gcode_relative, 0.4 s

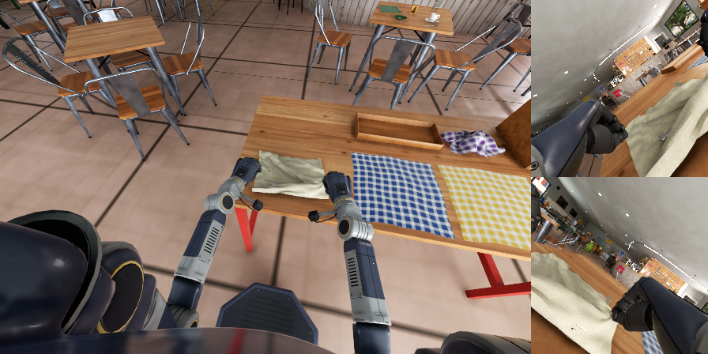R 548 -121 56, 60 13 -79, 77 16 61, 0, tips 14 42 125, 19 51 126, 4 50 126, -12 45 120, -28 49 109. L 549 136 58, 60 -13 -79, -77 17 -62, 0, tips 13 -49 122, 21 -47 124, 4 -50 125, -13 -51 122, -28 -52 110. Base. Head 12 54. Camera 104 14 660, 57 12 -81, 20 -98 0

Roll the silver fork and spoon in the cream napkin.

T1 G91 G1 X14.4 Y0.0 Z-10.0 A-0.2 B1.3 C0.0 S0.0
T2 G91 G1 X15.0 Y-0.2 Z-10.0 A0.5 B1.5 C0.0 S0.0
T2 M100 (thumb) 0.9 -3.9 -2.0
T2 M100 (index) -0.4 1.7 -0.7
T2 M100 (middle) -0.4 1.1 -0.8
